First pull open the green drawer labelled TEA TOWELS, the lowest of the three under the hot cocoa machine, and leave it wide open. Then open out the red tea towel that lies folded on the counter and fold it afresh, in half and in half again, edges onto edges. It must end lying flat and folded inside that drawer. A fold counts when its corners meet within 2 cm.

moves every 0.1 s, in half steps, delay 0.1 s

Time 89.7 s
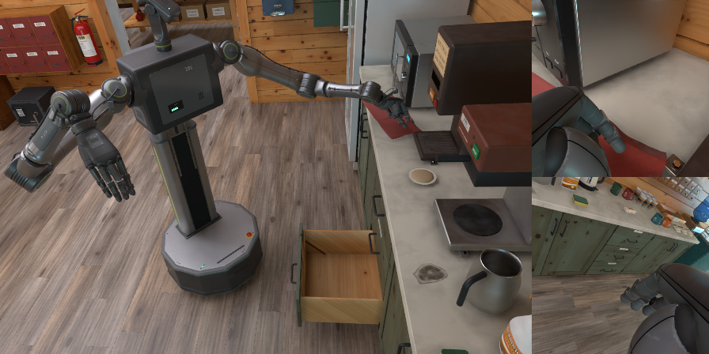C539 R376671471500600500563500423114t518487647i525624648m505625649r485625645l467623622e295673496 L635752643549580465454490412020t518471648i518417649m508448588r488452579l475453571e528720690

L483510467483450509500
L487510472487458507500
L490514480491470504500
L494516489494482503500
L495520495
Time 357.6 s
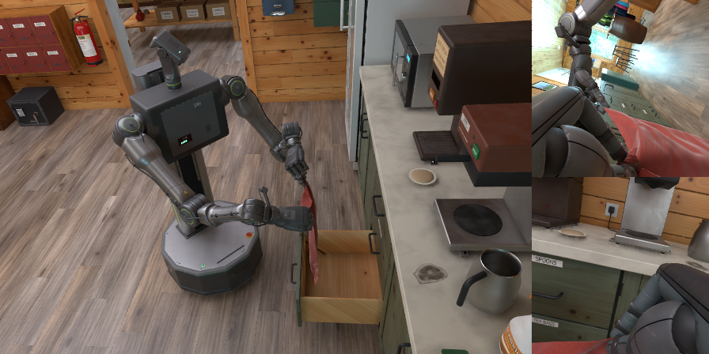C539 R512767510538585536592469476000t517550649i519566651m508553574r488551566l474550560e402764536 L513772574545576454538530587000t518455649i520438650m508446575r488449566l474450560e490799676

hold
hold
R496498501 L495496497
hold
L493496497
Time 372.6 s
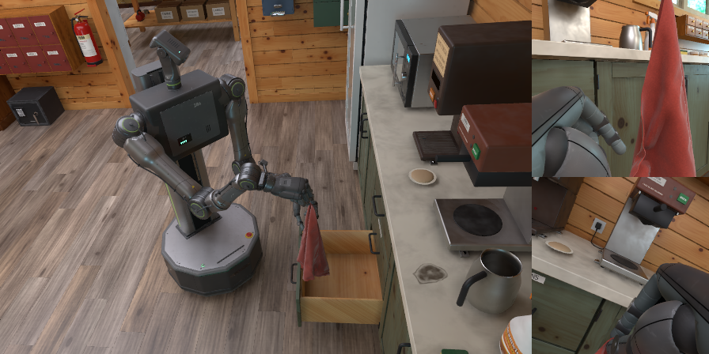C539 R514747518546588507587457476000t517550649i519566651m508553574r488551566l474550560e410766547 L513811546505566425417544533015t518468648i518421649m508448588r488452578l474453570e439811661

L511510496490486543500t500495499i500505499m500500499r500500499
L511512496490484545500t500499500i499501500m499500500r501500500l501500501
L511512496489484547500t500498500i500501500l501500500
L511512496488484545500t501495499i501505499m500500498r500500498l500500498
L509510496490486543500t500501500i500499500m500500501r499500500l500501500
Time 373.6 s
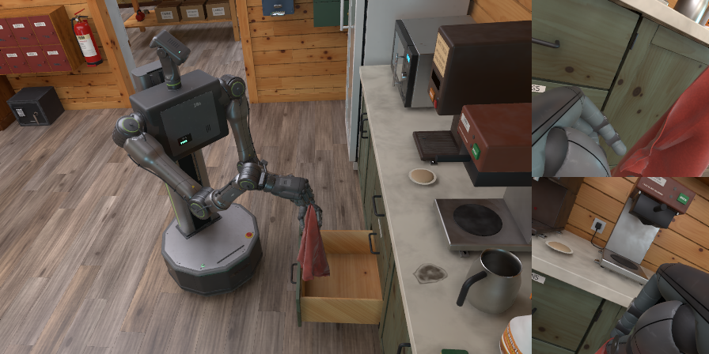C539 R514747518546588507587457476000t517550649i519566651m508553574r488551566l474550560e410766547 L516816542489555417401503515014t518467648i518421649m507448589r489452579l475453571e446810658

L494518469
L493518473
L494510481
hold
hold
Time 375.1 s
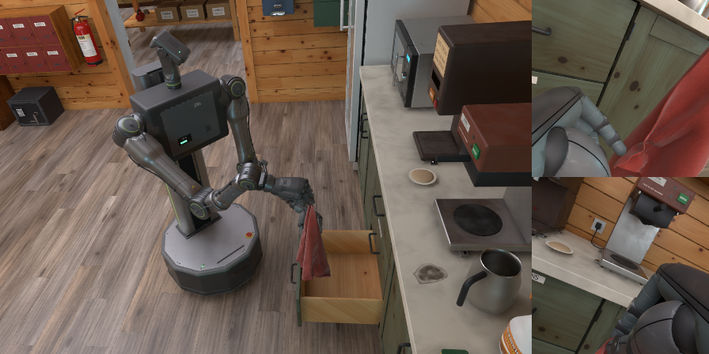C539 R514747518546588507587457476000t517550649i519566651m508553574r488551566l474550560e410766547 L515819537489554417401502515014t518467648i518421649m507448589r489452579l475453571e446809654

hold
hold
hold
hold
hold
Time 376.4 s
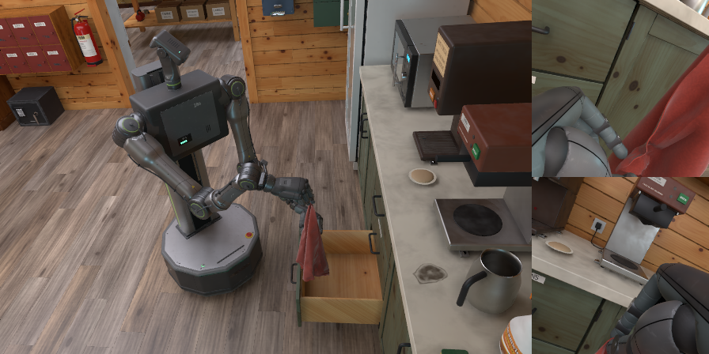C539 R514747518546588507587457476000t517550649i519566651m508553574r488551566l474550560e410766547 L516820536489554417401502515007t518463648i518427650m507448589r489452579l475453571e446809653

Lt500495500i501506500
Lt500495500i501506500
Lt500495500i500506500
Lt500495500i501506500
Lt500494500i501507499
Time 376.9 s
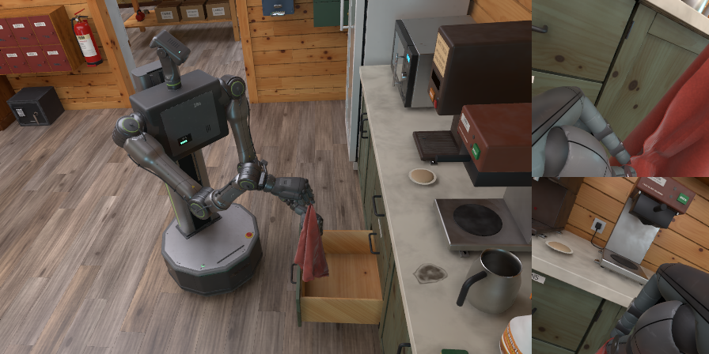C539 R514747518546588507587457476000t517550649i519566651m508553574r488551566l474550560e410766547 L516820535489554417401502515000t518454649i519436650m507448589r489452579l475453571e447809653

Lt500494499i501507498
Lt500492499
Lt500492497i501508497m500500499r500500499l500500499
Lt501487496i502513496m500500496r500500497l500500497
Lt501483494i503518494r500500496l501500497
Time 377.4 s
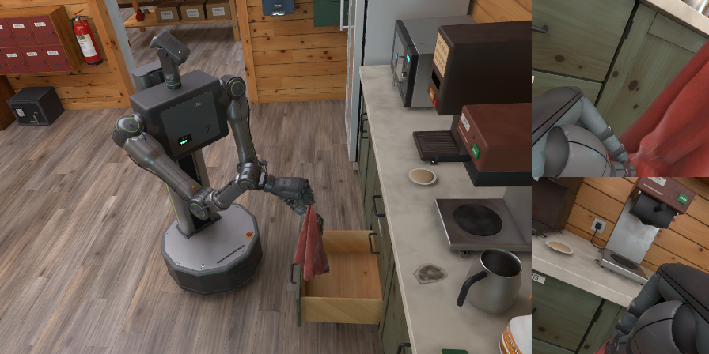C539 R514747518546588507587457476000t517550649i519566651m508553574r488551566l474550560e410766547 L516820535489554417401502515000t518453649i519436650m507448587r489452578l474453570e447809653

Lm500500496l501499497
Li503517494m500500496r500500497l501499497
Li503517494r500500497l501499497
Lm500500496r500500497l500500497
Lm500500496r499500497l500500497
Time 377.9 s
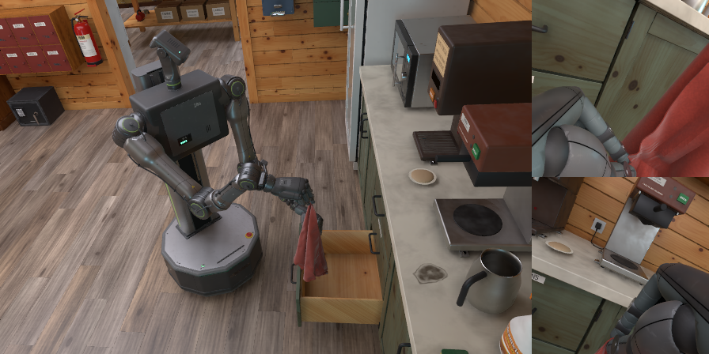C539 R514747518546588507587457476000t517550649i519566651m508553574r488551566l474550560e410766547 L516820535489554417401502515000t518454649i520437650m507448581r489452572l475452565e447809653

Lr499499497
Lm501500497r500499497l500499497
Lm501499497r500499497
Lr500499498l500499498
Lm500499498r499498498l500499499
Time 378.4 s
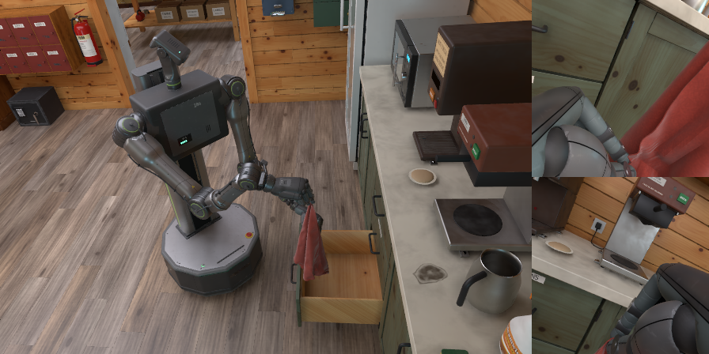C539 R514747518546588507587457476000t517550649i519566651m508553574r488551566l474550560e410766547 L516820535489554417401502515000t518454649i520437650m508447576r488451568l474451561e447809653

hold
hold
R498498502500498500500 L500494510502502500500m500499500r500499499
R499502506500498502500 L500492522504502499500
R498506511500496502500 L504486544510504498500
R499510516503496504500 L508480564514506497500
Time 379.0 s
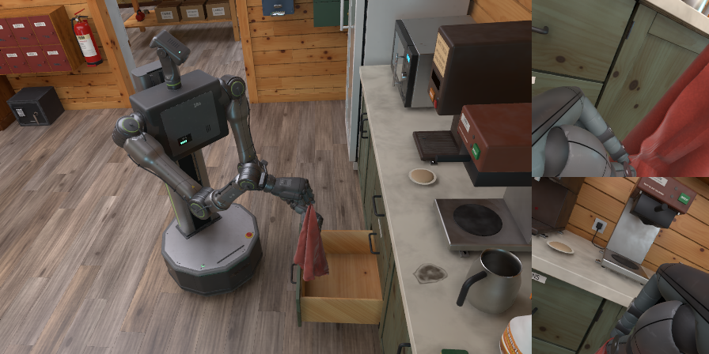C539 R514748518546589508587457477000t517550649i519566651m508553574r488551566l474550560e410766548 L516819537488556418401502516000t518454649i520437650m508446575r488449566l474450561e447809654

R500514520503494504500 L509474580516508497500
R500516522503494506500 L511470588518510499500
R500518522503492506500 L509468592520510498500
R498518523503492506500 L510468594520510498500
R498518523505492503500 L509464592520510496500
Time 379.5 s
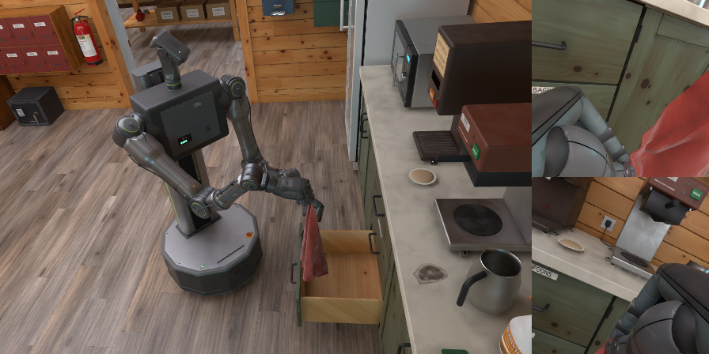C539 R514751522543590511589460479000t517550649i519566651m508553574r488551566l474550560e410767549 L518815552485564425402501520000t518454649i520437650m508446575r488449566l474450560e451810663

R498518523505492503500 L509462592520512496500
R500518522505492505500 L509458590522512498500
R500520522503492506500 L507454590522512498500
R501520524503492506500 L507452588522512498500
R499520525503492506500 L506450586522512498500
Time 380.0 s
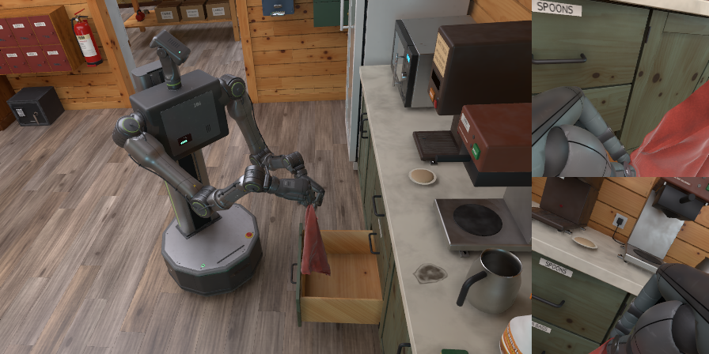C539 R515755526539591515592464483000t517550649i519566651m508553574r488551566l474550560e411767551 L520809570482574435404500527000t518454649i520437650m508446575r488449566l474450560e462810676

R499518525503492506500 L508446586524512497500
R499520525503492506500 L508444584524512497500
R501520524503492506500 L508442584526512497500
R501522526505492505500 L506440582526512497500
R501522526505490505500 L505436578526512497500
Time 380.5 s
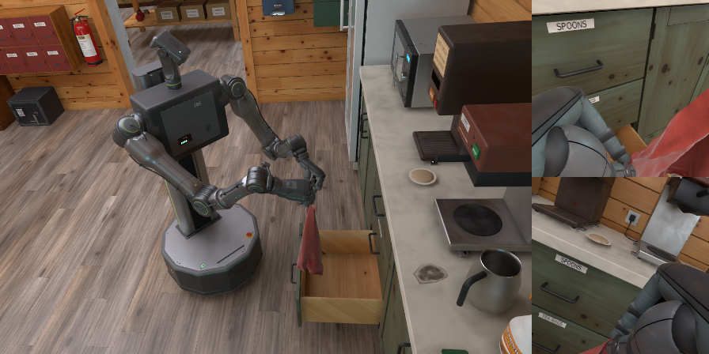C539 R515760532534592520594468488000t517550649i519566651m508553574r488551566l474550560e412768553 L521798589479584450406497534000t518454649i520437650m508446575r488449566l474450560e482802691

R499522529503490506500 L506434576526512495500
R499522529503490507500 L506430572526512495500
R499524529503490507500 L505424568528512495500
R501524528503490507500 L504418562528512495500
R501524526503490507500 L505416556528512495500
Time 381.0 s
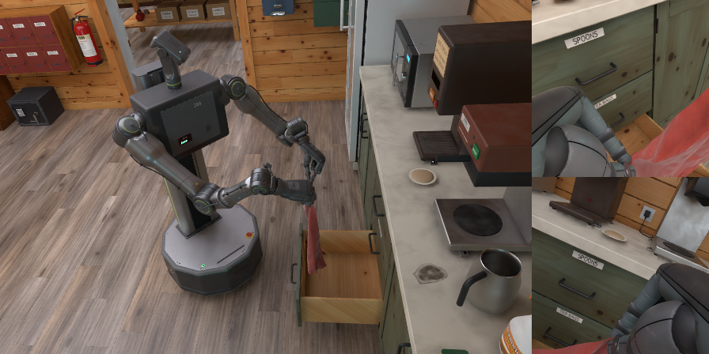C539 R515765537528593524596472493000t517550649i519566651m508553574r488551566l474550560e412768556 L522786603478592467409493540000t518454649i520437650m508446575r488449566l474450560e503788700

R501522526503490506500 L504414550526512495500
R499520527503490506500 L502418544524512497500
R498516523503492504500 L501430535520510498500
R499512516503494504500 L501446524516508499500
L501466514510504498500
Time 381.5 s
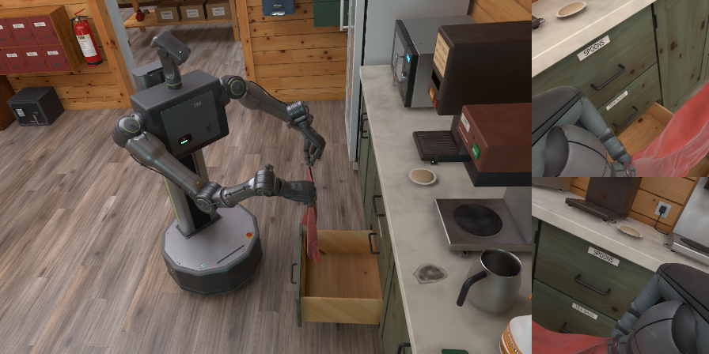C539 R516769542524593527597476498000t516550649i519566651m508553574r488551566l474550560e413769558 L523772612479596482411489545000t518454649i520437650m508446575r488449566l474450560e520770701

L499480506
hold
hold
hold
R496498501
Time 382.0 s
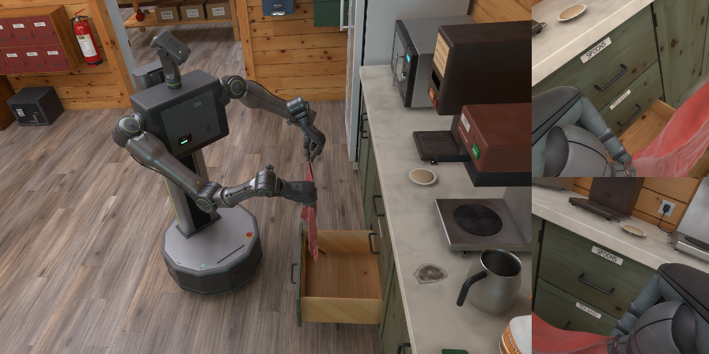C539 R516770543523593528597477499000t516550649i519566651m508553574r488551566l474550560e413768558 L523770613479597484412489546000t518454649i520437650m508446575r488449566l474450560e522768700

hold
hold
hold
L496498499
hold
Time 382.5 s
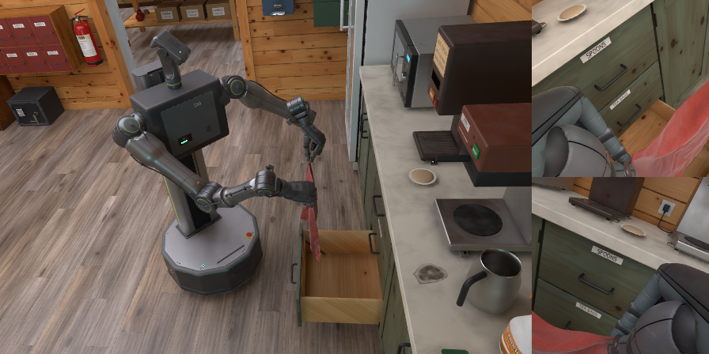C539 R516770543523593528597477499000t516550649i519566651m508553574r488551566l474550560e413768558 L523770613479597484412489546000t518454649i520437650m508446575r488449566l474450560e522768700

hold
hold
hold
hold
hold
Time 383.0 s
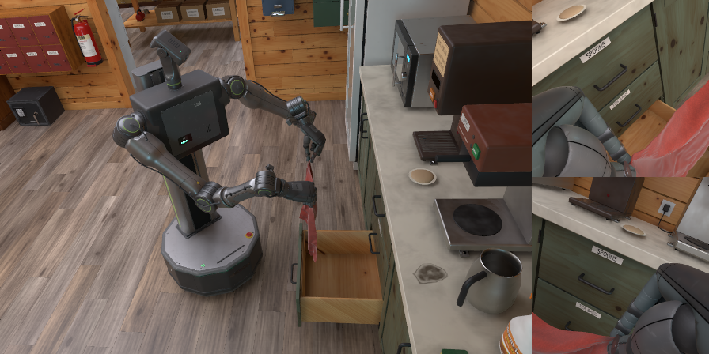C539 R516770543523593528597477499000t516550649i519566651m508553574r488551566l474550560e413768558 L523770613479597484412489546000t518454649i520437650m508446575r488449566l474450560e522768700

hold
hold
hold
hold
hold
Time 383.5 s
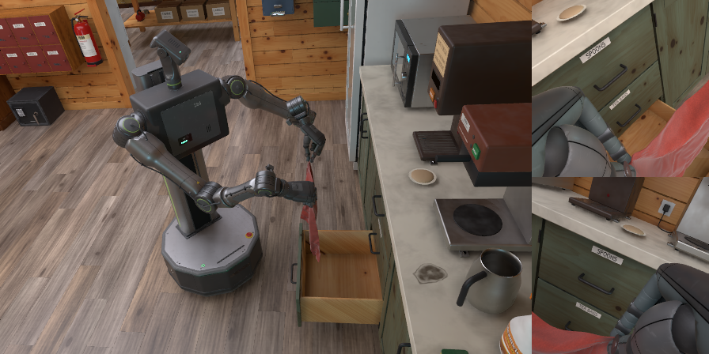C539 R516770543523593528597477499000t516550649i519566651m508553574r488551566l474550560e413768558 L523770613479597484412489546000t518454649i520437650m508446575r488449566l474450560e522768700

hold
hold
hold
hold
hold
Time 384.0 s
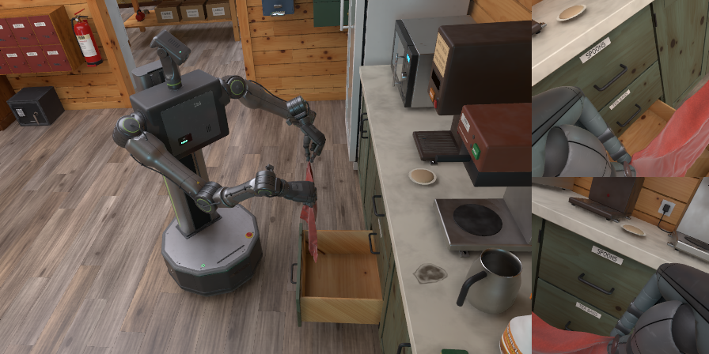C539 R516770543523593528597477499000t516550649i519566651m508553574r488551566l474550560e413768558 L523770613479597484412489546000t518454649i520437650m508446575r488449566l474450560e522768700

hold
hold
hold
hold
hold
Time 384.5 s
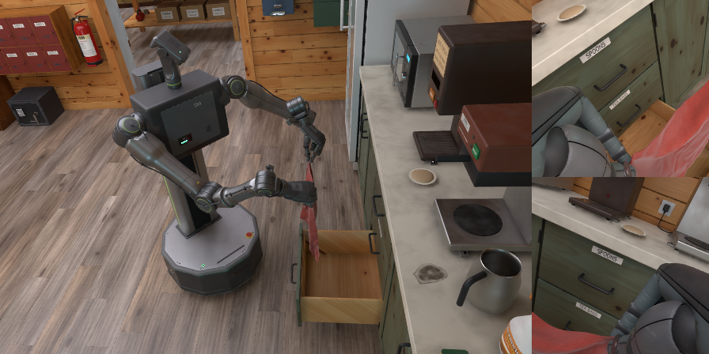C539 R516770543523593528597477499000t516550649i519566651m508553574r488551566l474550560e413768558 L523770613479597484412489546000t518454649i520437650m508446575r488449566l474450560e522768700

hold
hold
hold
hold
hold
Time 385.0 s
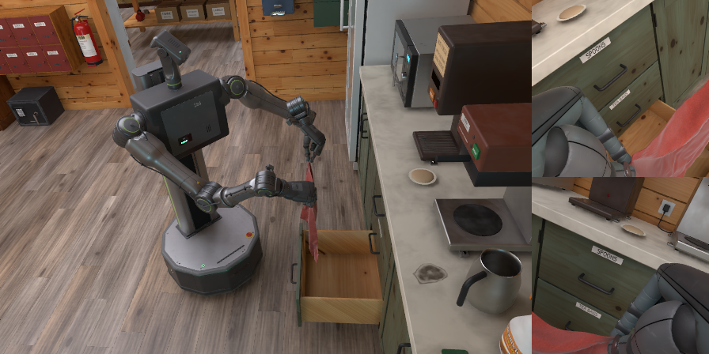C539 R516770543523593528597477499000t516550649i519566651m508553574r488551566l474550560e413768558 L523770613479597484412489546000t518454649i520437650m508446575r488449566l474450560e522768700

hold
hold
hold
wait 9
R500498500 L500498502500498500500
R506500497500502498500 L506498501498494498500
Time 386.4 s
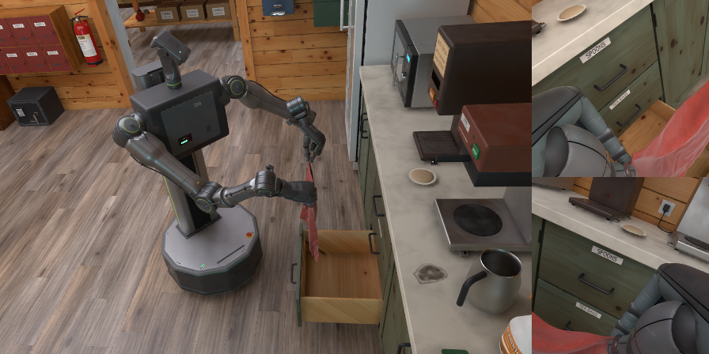C539 R516770543523593528597477499000t516550649i519566651m508553574r488551566l474550560e413768558 L523770613479597484412489546000t518454649i520437650m508446575r488449566l474450560e522768700

R513502493501504496500 L515500501496488499500
R520504490503506495500 L521502502495482497500
R526504489503508493500 L527504503493478497500
R528506487503510493500 L531504502493476495500
R528506487503510493500 L531504502493474495500
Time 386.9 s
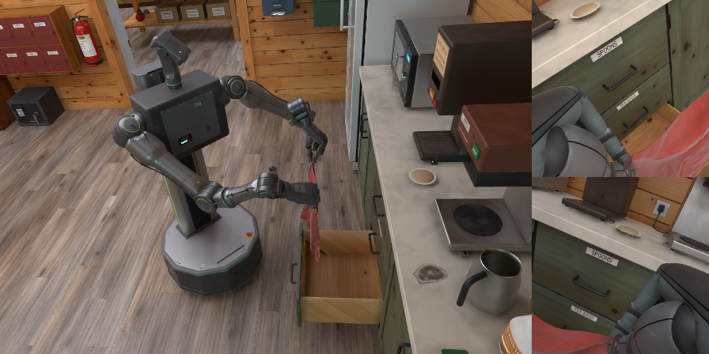C539 R520771541526592529596474495000t516550649i519566651m508553574r488551566l474550560e414767557 L528771613483596479407491536000t518454649i520437650m508446575r488449566l474450560e521769701

R526508489503510493500 L529504503493476495500
R522506490503508493500 L523504504495480495500
R517504493 L517502503497486496500
R509500496501504496500 L511500502498490498500
hold
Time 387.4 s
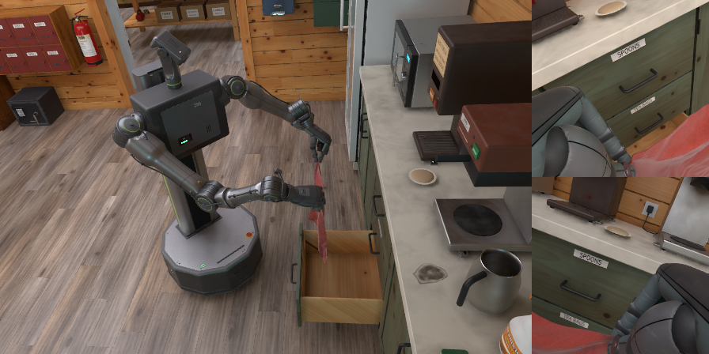C539 R525772539530591529595471490000t516550649i519566651m508553574r488551566l474550560e415767557 L533772613487596474403494525000t518454649i520437650m508446575r488449566l474450560e519771702

L500498500
L498498500500500498500
hold
hold
hold
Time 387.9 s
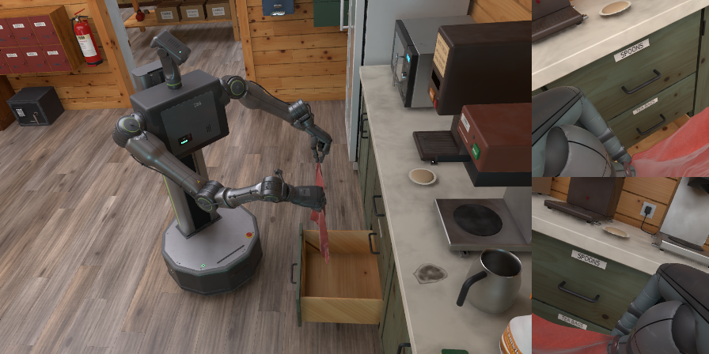C539 R525772539531590529595470489000t516550649i519566651m508553574r488551566l474550560e415767557 L533772613488596474403495524000t518454649i520437650m508446575r488449566l474450560e519771702

hold
hold
hold
hold
hold
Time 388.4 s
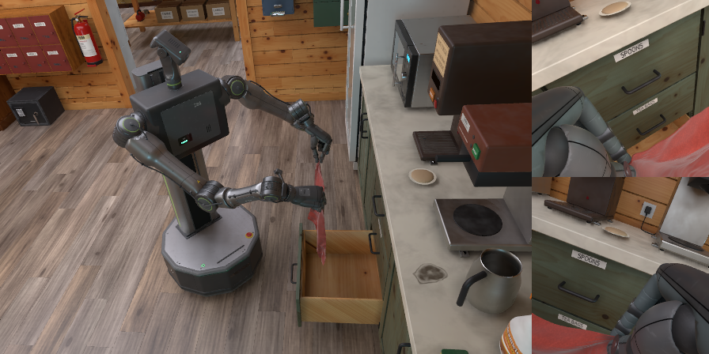C539 R525772539531590529595470489000t516550649i519566651m508553574r488551566l474550560e415767557 L533772613488596474403495524000t518454649i520437650m508446575r488449566l474450560e519771702

hold
hold
hold
hold
hold
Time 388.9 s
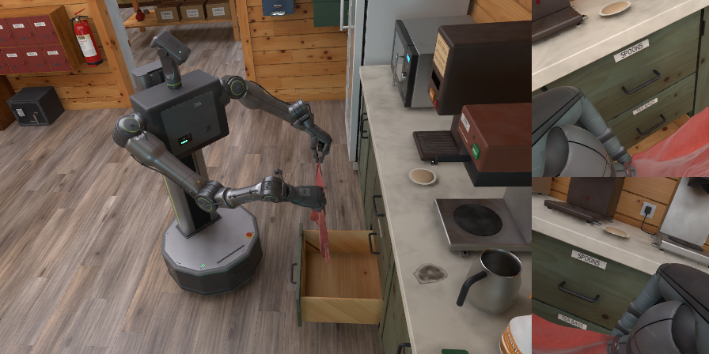C539 R525772539531590529595470489000t516550649i519566651m508553574r488551566l474550560e415767557 L533772613488596474403495524000t518454649i520437650m508446575r488449566l474450560e519771702

hold
hold
hold
hold
hold
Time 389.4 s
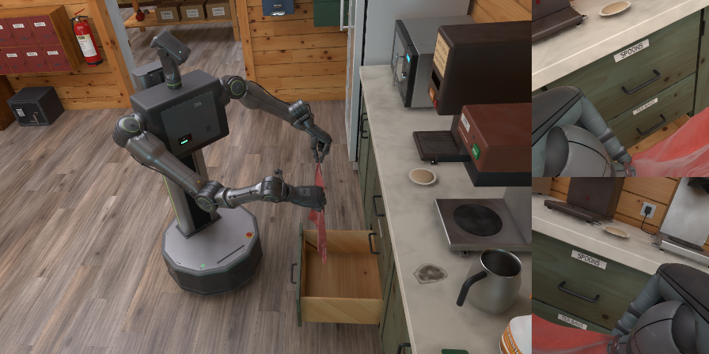C539 R525772539531590529595470489000t516550649i519566651m508553574r488551566l474550560e415767557 L533772613488596474403495524000t518454649i520437650m508446575r488449566l474450560e519771702

hold
hold
hold
hold
hold
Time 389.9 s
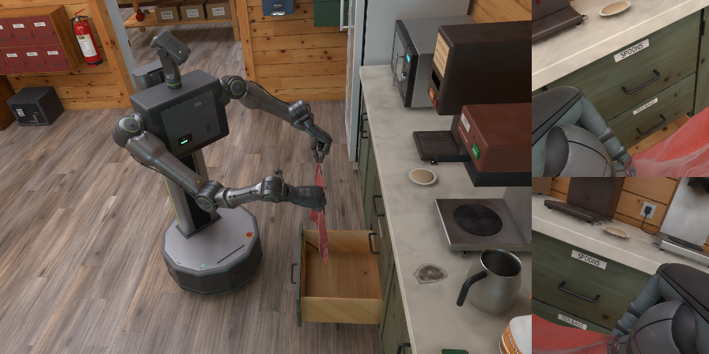C539 R525772539531590529595470489000t516550649i519566651m508553574r488551566l474550560e415767557 L533772613488596474403495524000t518454649i520437650m508446575r488449566l474450560e519771702

hold
L496498501
R496504501e501504496 L496504501e501510496
R496514501e501512496 L496512501e501518496
R498526500e501524496 L498524500e502530498
R498536500e501534496 L498534500e502538498
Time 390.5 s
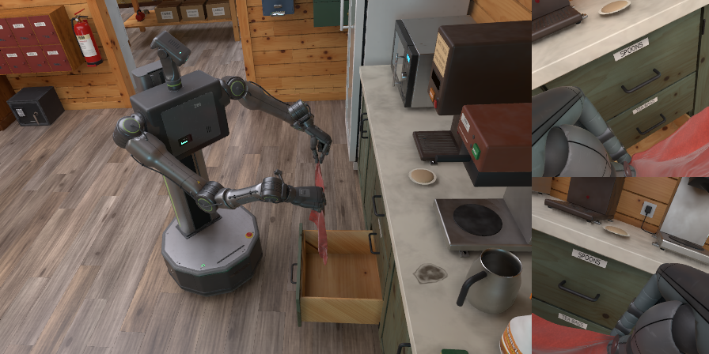C539 R525774539531591529595470489000t516550649i519566651m508553574r488551566l474550560e415769557 L533774613488596474403495524000t518454649i520437650m508446575r488449566l474450560e519773701

R498546500e501544496 L498546500e500550498
R498554500e502552498 L498556500e496560499
R496564501e500558498 L498566500e492570500
R496568501e500560500 L498568500e490572500
R496564501e500558498 L498564500e494568499
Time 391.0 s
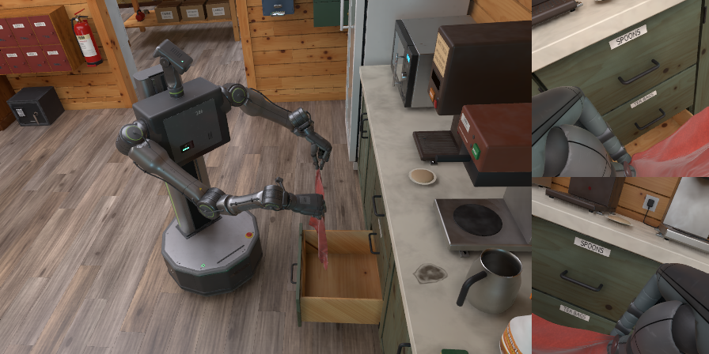C539 R525785539531591529595471489000t516550649i519566651m508553574r488551566l474550560e414779557 L533785613488596474403495524000t518454649i520437650m508446575r488449566l474450560e518784702

R498560500e502556498 L498558500e498564498
R498560500e502556498 L496560501e498564498
R498560500e502558498 L496560501e498564498
R496560501e502558498 L496560501e498566498
R496556501e502556498 L498556500e500562498
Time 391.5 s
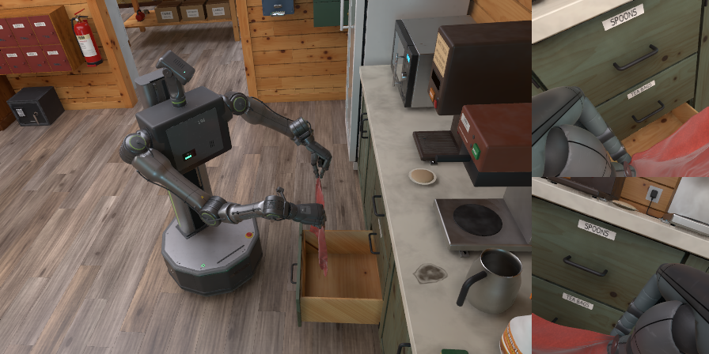C539 R525798539531591529595470489000t516550649i519566651m508553574r488551566l474550560e414791558 L533797613488596474403495524000t518454649i520437650m508446575r488449566l474450560e517797702

R496554501e501554496 L498554500e502558498
R498556500e501554496 L498556500e500560498
R498554500e501554496 L498554500e500560498
R498554500e501554496 L498554500e500560498
R498556500e502554498 L498556500e498560498
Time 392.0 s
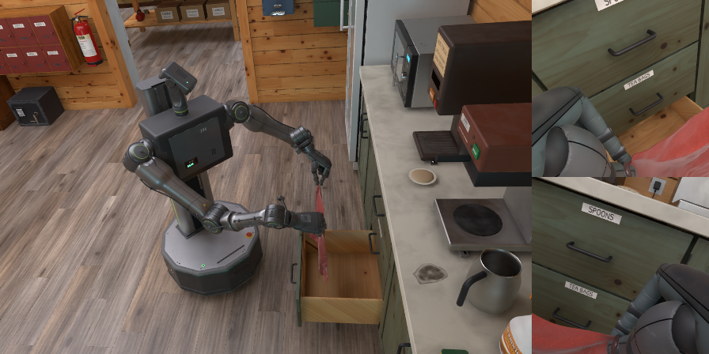C539 R525809539531590529595470489000t516550649i519566651m508553574r488551566l474550560e414802558 L533809613488596474403495524000t518454649i520437650m508446575r488449566l474450560e518808702

R498556500e502554498 L498556500e498560498
R498556500e502554498 L498554500e500560498
R498552500e501554496 L498552500e502558498
R496554501e502556498 L498554500e502560498
R496556501e502556498 L498556500e500562498
